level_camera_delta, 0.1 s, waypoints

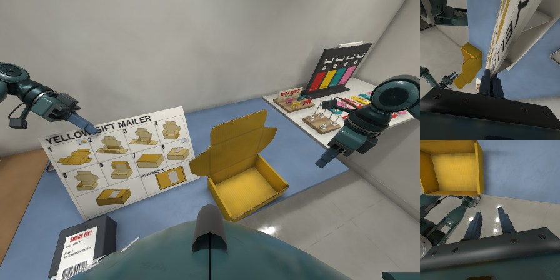R 331 348 269, -14 99 0, 76 11 64, 36. L -362 307 352, 70 70 -13, -35 49 80, 3. Base. Head 0 45. Camera 561, 0 71 71, 100 0 0

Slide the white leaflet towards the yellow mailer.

R500500500500500500500 L562500530502500501498 B500500500 E499500
